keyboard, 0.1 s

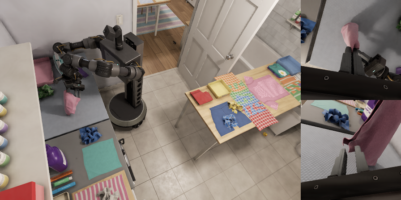R -521 1284 858, 17 29 -94, -78 -55 -31, 19. L -531 1095 791, -22 96 -14, -54 0 84, 2. Base. Camera 2238, 8 83 56, 100 -9 0

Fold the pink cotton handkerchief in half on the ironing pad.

R> x7
